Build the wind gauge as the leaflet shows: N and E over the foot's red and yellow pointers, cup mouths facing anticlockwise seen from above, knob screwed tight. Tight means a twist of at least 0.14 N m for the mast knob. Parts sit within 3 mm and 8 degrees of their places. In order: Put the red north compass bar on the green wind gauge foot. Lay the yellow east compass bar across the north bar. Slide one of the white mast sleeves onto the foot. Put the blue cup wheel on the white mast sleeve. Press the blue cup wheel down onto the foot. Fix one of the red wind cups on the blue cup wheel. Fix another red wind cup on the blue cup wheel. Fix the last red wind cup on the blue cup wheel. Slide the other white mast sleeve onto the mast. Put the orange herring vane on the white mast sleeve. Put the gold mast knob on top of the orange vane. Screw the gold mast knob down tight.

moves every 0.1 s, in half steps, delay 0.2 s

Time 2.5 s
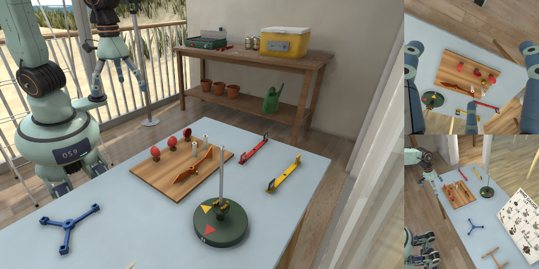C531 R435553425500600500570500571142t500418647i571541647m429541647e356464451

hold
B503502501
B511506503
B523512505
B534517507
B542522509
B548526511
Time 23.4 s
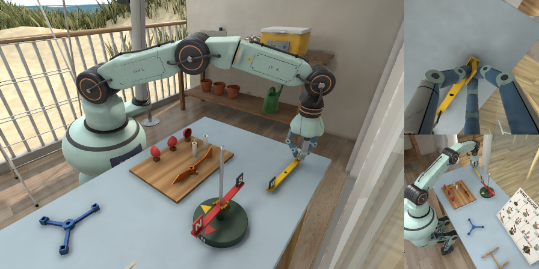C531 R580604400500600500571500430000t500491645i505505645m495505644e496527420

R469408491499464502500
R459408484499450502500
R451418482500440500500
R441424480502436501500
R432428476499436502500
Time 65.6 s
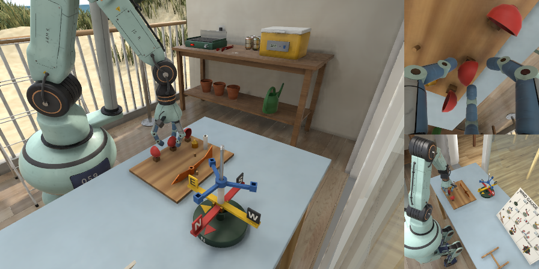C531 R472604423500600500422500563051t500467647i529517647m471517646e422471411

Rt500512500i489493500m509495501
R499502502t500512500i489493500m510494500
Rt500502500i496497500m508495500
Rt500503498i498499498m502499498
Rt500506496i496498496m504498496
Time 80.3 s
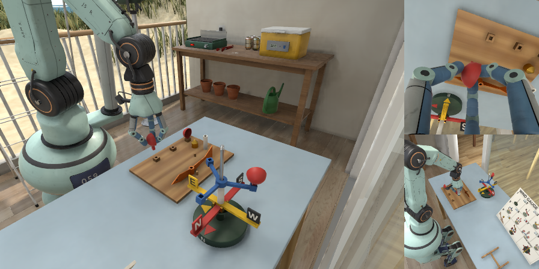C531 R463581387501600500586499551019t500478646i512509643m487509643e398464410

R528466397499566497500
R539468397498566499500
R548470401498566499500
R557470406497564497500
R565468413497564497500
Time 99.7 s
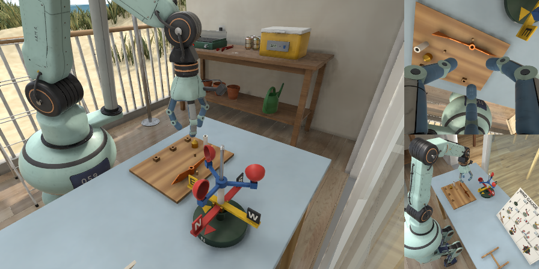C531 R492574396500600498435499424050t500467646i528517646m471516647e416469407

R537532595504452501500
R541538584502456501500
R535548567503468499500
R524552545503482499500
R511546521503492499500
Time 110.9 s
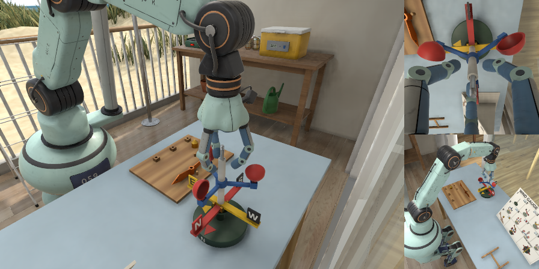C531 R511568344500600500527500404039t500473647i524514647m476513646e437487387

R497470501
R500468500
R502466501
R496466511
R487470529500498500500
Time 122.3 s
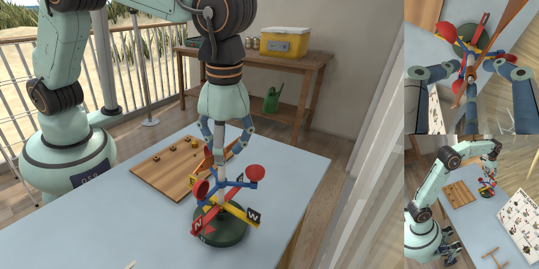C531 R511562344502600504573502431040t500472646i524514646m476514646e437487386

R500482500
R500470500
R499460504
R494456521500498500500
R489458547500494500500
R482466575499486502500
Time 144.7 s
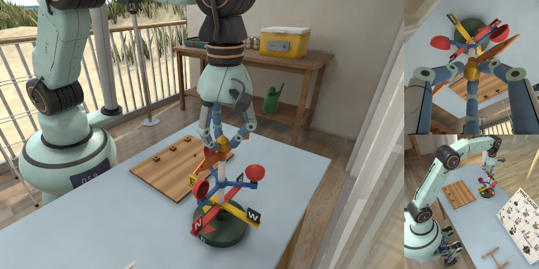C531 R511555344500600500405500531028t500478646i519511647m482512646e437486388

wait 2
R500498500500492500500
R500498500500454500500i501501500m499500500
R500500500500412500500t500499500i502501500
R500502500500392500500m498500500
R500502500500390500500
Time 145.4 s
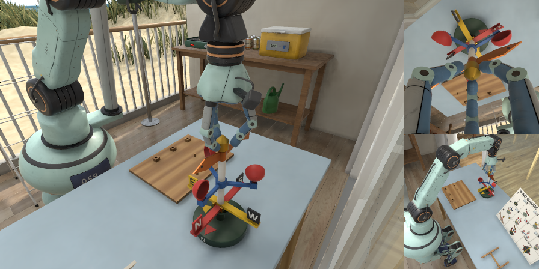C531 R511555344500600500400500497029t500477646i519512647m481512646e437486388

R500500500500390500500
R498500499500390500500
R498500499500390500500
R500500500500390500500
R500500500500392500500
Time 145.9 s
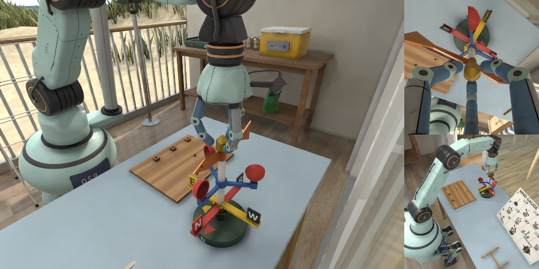C531 R511555344500600500453500412031t500477646i521512647m479512646e436486388

R500500500500392500500
R500498500500390500500
R502498501500390500500
R500500500500392500500
R500500500502390501500
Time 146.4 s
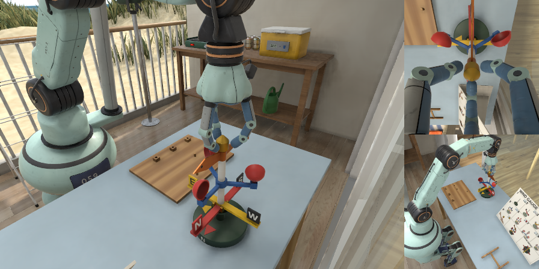C531 R511555344500600500552500415031t500477646i521512647m479512646e436485388

R500500500500392500500
R500502500500390500500
R498500499499390502500
R500500500500390500500
R500500500500390500500
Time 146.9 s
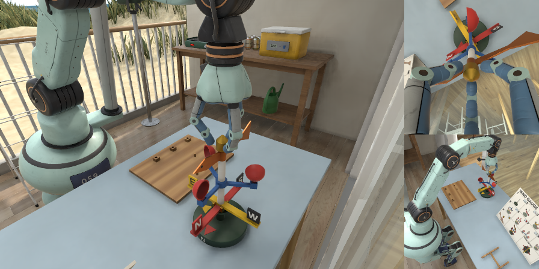C531 R511555344500600500600500503031t500477646i521512647m479512646e436486388

R500500500500390500500
R500500500500390500500
R500500500500390500500
R500500500500392500500
R500500500500390500500
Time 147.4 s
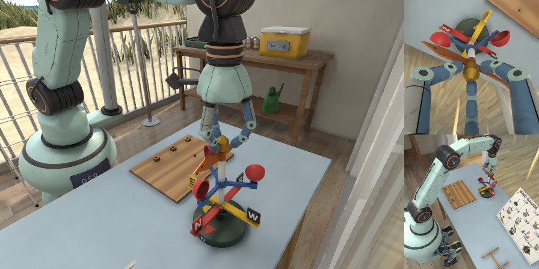C531 R511555344500600500548500588031t500477646i521512647m479512646e436486388

R500500500500390500500
R500498500498392499500
R500500500498390499500
R500500500500398500500
R500500500500436500500
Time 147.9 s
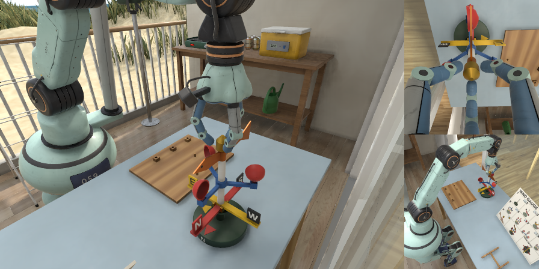C531 R511555344500600500448500586031t500477646i521512647m479512646e436485388

R500500500500478500500
hold
hold
Rt500504500i495497500m504498500
hold
Rt500504500i495497500m504497500
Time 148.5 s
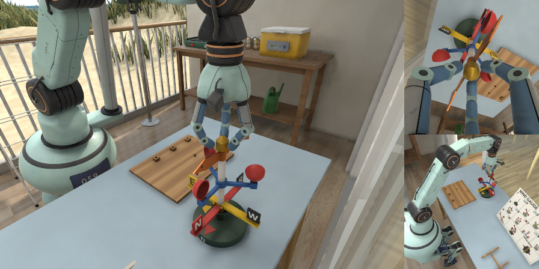C531 R511555344500600500426500567030t500478646i520512647m480512646e436486388

Ri495497500m504497500
R500500500500508500500t500499500i500500499m504497500
R500500500500546500500t500503499i495497497m504498498
R500500500500588500500t500509496i488493493m510494494
R500502500500606500500t500513494i483491491m514491491
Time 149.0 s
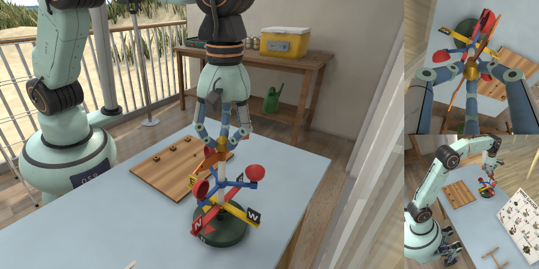C531 R511555344500600500438500578023t500479647i517509647m484510647e436485388

R500500500500608500500t500513494i483491491m515490491
R500500500500610500500
R501500498500612500500
R500500500500610500500
R500500500500608500500m514490491
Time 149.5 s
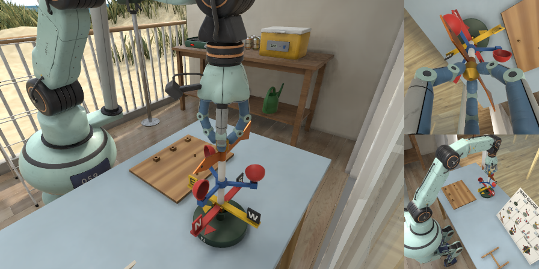C531 R511555344500600500535500594020t500481646i515509646m485509646e436486388

R500500500500610500500
R498500499500610500500
R498500499500610500500
R500500500500610500500
R500500500500612500500
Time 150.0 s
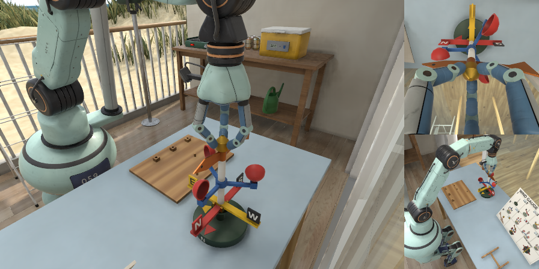C531 R511555344500600500598500518020t500481646i515509646m485510646e436486388

R500500500500610500500
R498500499500608500500
R498500499500610500500
R497500501500610500500
R497500501500608500500i485491492m514489491
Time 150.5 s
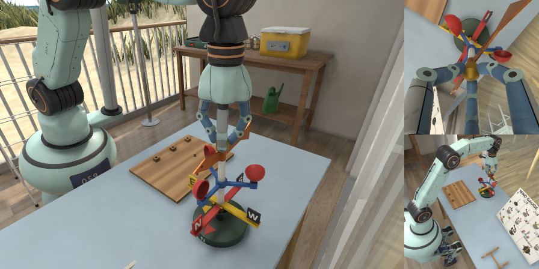C531 R511555344500600500564500423020t500481646i515509646m485510646e437486388

R499500502500608500500
R499500502500612500500
R499500502500610500500
R499500502500610500500
R499500502500610500500
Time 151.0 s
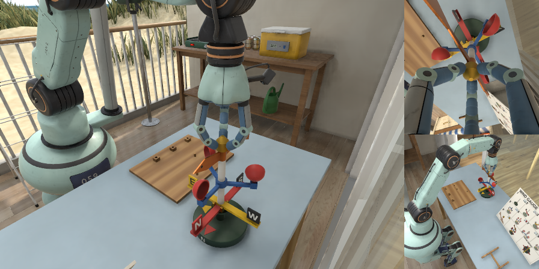C531 R511555344500600500466500406020t500481646i515509646m485509646e436486388

R499500502500610500500
R499500502500610500500
R499500502500610500500
R499500502500608500500
R502500501500602500500
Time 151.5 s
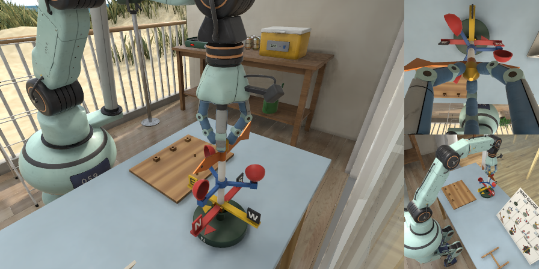C531 R511555344500600500402500482020t500481646i515509646m485509646e436485388

R502500501500564500500
R500500500500522500500
Rm514488491
Rt500509496i490494495m509491494
Rt500507497i492496497m507493496
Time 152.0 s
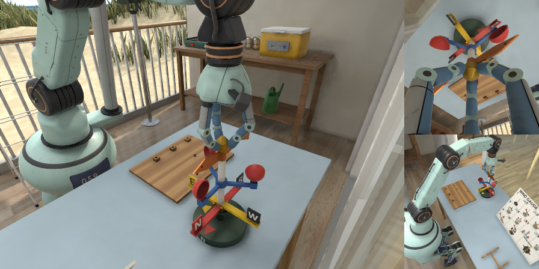C531 R511555344500600500405500530020t500481646i515509646m485509646e436485388

R502500501t500502499i497498499m503498499
Rt500499500i501500500m500501500
Rt500497500i503501500m498501500
Rt500497500m497501500
Ri502501500
hold
Ri502501500
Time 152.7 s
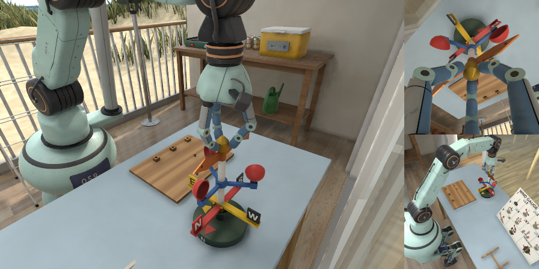C531 R511555344500600500405500530027t500478646i518510647m482511646e436486388

Rm499501500
Rt500499500
R500500500500494500500m499501500
R500500500500454500500
R502500501500412500500m499500500
R502500501500396500500
R500500500500392500500
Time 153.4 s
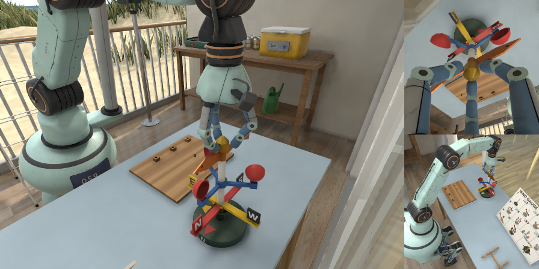C531 R511555344500600500400500506031t500476646i520511647m480512647e436486388

R498500499500390500500
R498500499500392500500
R499500502500392500500
R499500502500390500500
R500500500500390500500
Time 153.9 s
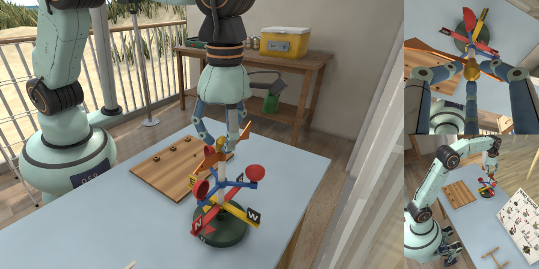C531 R511555344500600500444500417031t500476646i520511647m479512647e436485388

R501500498500392500500
R500500500500390500500
R500500500500392500500
R500500500500390500500
R500500500499390502500
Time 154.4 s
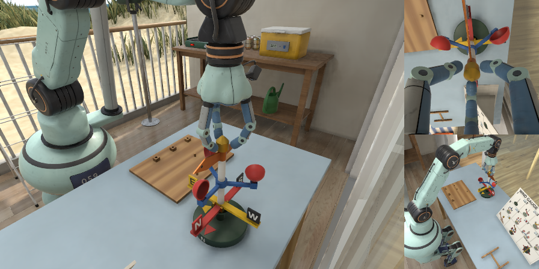C531 R511555344500600500543500410031t500476646i520511647m479512647e436485388

R500500500499390502500
R500500500500390500500
R500500500500390500500
R500498500500390500500
R500500500500390500500
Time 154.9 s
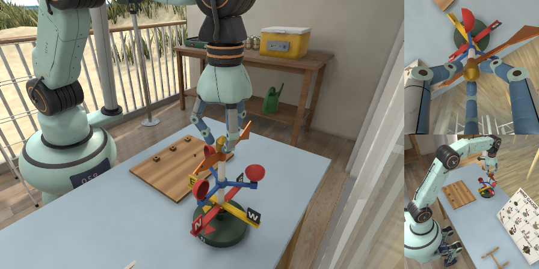C531 R511555344500600500600500492031t500476646i520511647m479512647e436485388

R500500500500392500500
R500500500500392500500
R500500500500392500500
R500500500499392502500
R500500500499390502500
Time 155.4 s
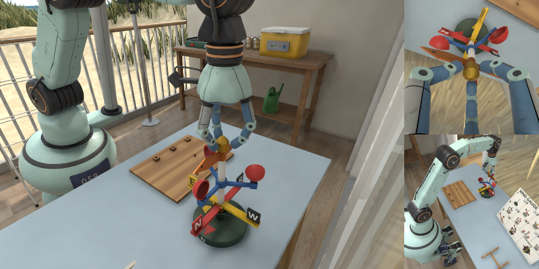C531 R511555344500600500557500582031t500476646i520511647m479512647e436485388

R500500500500390500500
R500500500500392500500
R500502500500392500500
R502502501500398500500
R500500500500436500500
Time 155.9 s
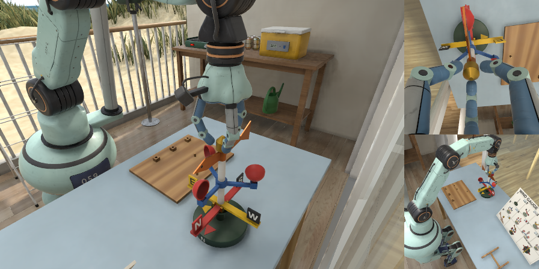C531 R511555344500600500458500591031t500476646i520511647m479512647e437486388

hold
R500500500500496500500
hold
hold
Rt500504500i495498500m504498500
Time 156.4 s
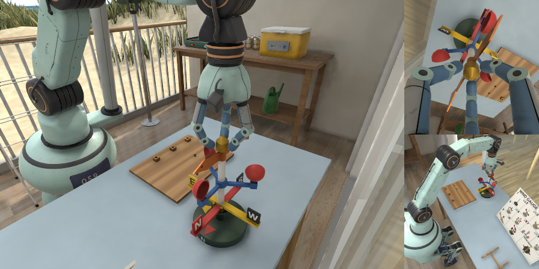C531 R511555344500600500426500567031t500476646i520511647m479512647e437486388

hold
Rt500504500i495497500m504498500
Rt500504500i500499500m505497500
R500500500500508500500t500499500
R500500500500548500500t500502499i495497498m503499499
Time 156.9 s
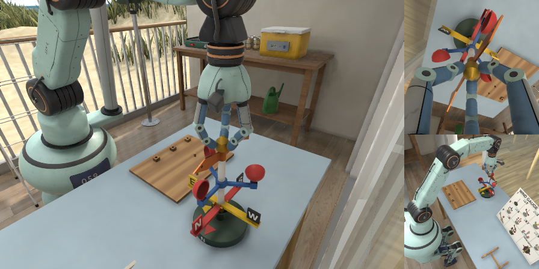C531 R511555344500600500426500567024t500480647i517510647m483510647e437486388

R498502499500588500500t500506497i489494495m507496496
R498502499500606500500t500510496i485493493m510493494
R500500500500608500500t500512495i485492492m513491492
R500500500500610500500t500513494i484492491m514490491
R500500500500610500500i484491491m515489491
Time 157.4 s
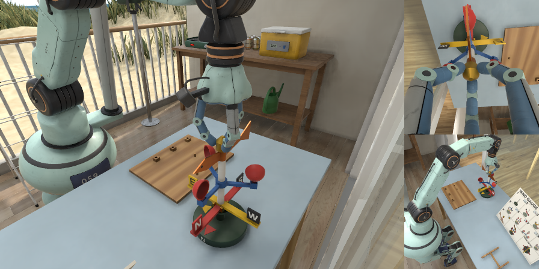C531 R511555344500600500493500600021t500481646i515509646m485510647e436486388

R498500499500610500500
R498500499500610500500
R498500499500610500500
R498500499500610500500
R498500499500610500500
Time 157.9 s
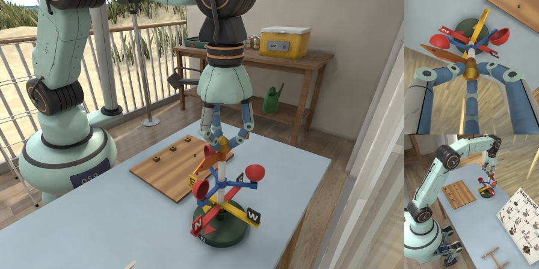C531 R511555344500600500583500556020t500481646i515509646m485510646e436486388

R498500499500610500500
R498500499500610500500
R497500501500608500500m514488491
R497500501500610500500
R497500501500608500500
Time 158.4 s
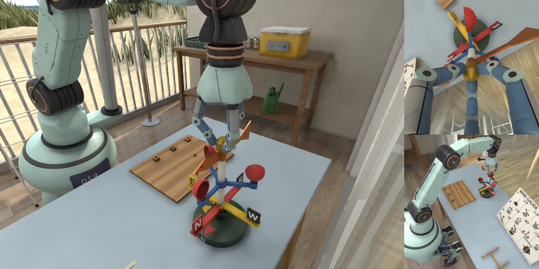C531 R511555344500600500590500456020t500481646i515509646m485510646e436486388

R499500502500610500500
R499500502500610500500
R499500502500610500500
R499500502501610498500
R499500502501610498500t500512495m514487490
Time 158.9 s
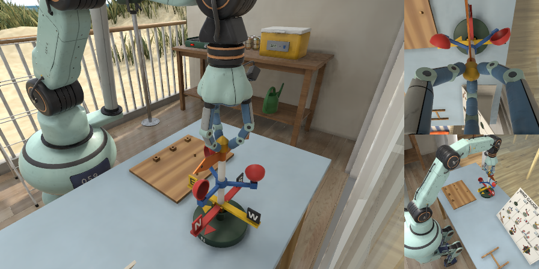C531 R511556344499600500508500400020t500481646i515509646m485510646e437486388

R499500502500610500500
R499500502500612500500
R501500503500608500500
R501500503500608500500
R501500503500610500500
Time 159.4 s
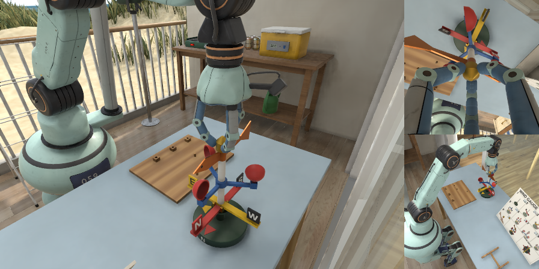C531 R511556344500600500418500443020t500481646i515509646m485509646e436486388

R501500503500610500500
R502500501500602500500
R502500501500564500500
hold
hold
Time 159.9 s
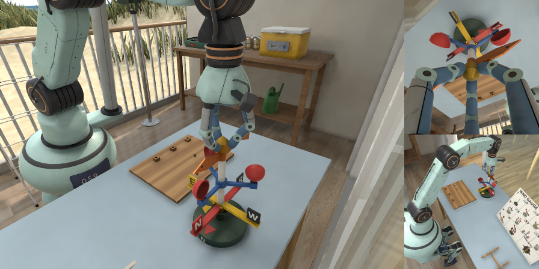C531 R511556344500600500404500529020t500481646i515509646m485509646e436485388

hold
Rt500506498i492495497m507493496
Rt500500499i499500500m501500500
R502502501t500498500i502501500m498501500
Rt500496500i503502500m497502500
Ri502501499
Rt500499500
hold
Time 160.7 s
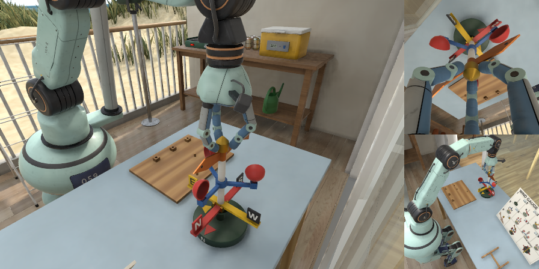C531 R511556344500600500405500530028t500477646i518511646m482511647e436486388

hold
Ri502501500m498500500
Rt500499500
R500498500500476500500
R500498500500430500500
R500500500500398500500
R500500500500388500500
R500500500500386500500
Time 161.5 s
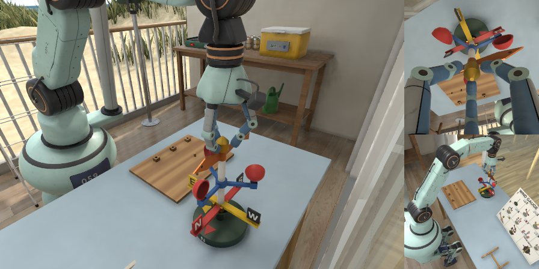C531 R511556344500600500401500486031t500476646i520512646m480511647e436486388

R500500500500386500500
R500500500500386500500
R500500500500386500500
R500500500500386500500
R500500500500388500500
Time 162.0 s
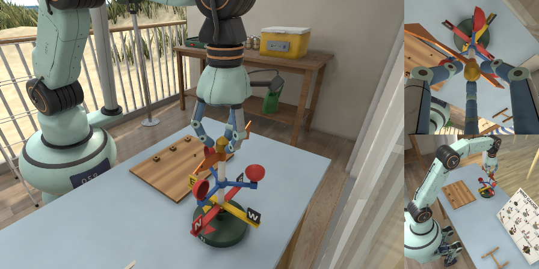C531 R511556344500600500467500406031t500476646i520512646m480511647e436486388

R500500500500388500500
R500502500500388500500
R500502500500412500500
R500500500500458500500
hold
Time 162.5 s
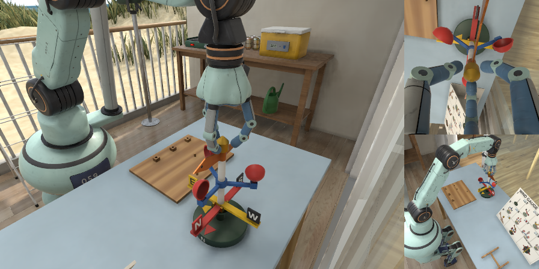C531 R511556344500600500561500421031t500476646i520512646m480511647e436485388

hold
Rt500504500i497498500m505498500
hold
Rt500504501i497498501m505498500
Rt500504500i496498500m500500499
Rt500505500i496497500m500500499
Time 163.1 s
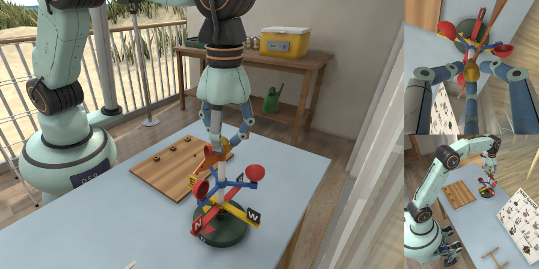C531 R511556344500600500565500424025t500480646i518511646m482510647e436485388

Rt500501499i498499499m503498499
Rt500508496i490494494m513492494
Rt500514493i483490490m521488489
R500500500500506500500t500514493i482490490
R500500500500542500500t500514493
R502500501500580500500t500514493i482490490m520489489
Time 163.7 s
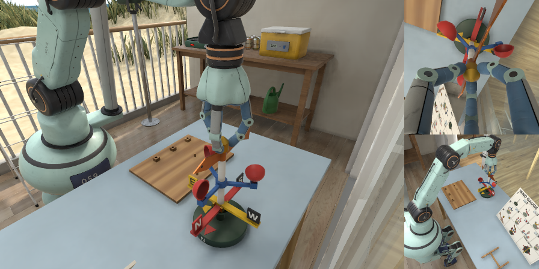C531 R511556344500600500563500423020t500482646i516509646m484509646e436485388

R502498501500596500500t500515492i480490488m521487487
R500498500500598500500t500517491i478489486m523486485
R500500500500598500500t500519490i475487484m525485483
R500498500500596500500
R500498500500574500500m525485484
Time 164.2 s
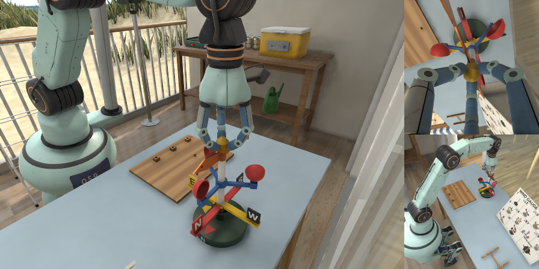C531 R511556344500600500483500401020t500483646i516509646m484509646e437486388

R500498500500550500500i475488485
R500498500500538500500
R500498500500536500500
R500498500500536500500
R499498502500536500500
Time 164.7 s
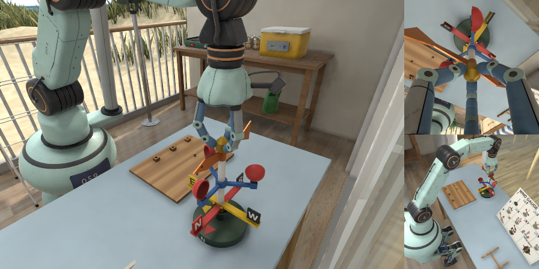C531 R511556344500600500436500423020t500483646i516509646m484509646e437486388

R499498502500536500500
R499498502500536500500
R499498502500536500500
R499498502500536500500
R500498500500536500500
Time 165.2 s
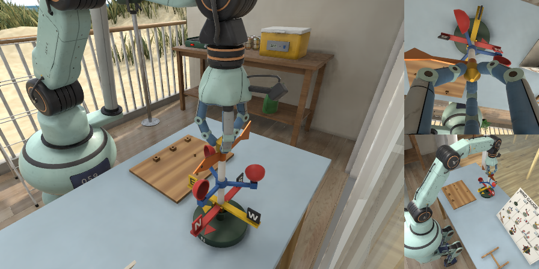C531 R511556344500600500414500449020t500483646i516509646m484510646e437486388

R500498500500536500500
R498498499500536500500i474489484m524484484
R498498499500536500500
R500496500500536500500
R500496500500534500500
